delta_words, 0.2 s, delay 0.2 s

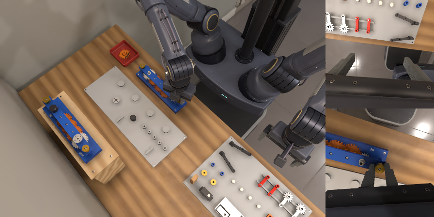R 21 922 446, 0 100 0, 89 1 -45, 21. L 323 821 214, 0 100 0, -70 0 71, 110. Base. Camera 990, -4 91 41, 100 4 0

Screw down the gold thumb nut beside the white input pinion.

R down 1 cw 40 close 4 L right 0 tipaway 0 B500500500
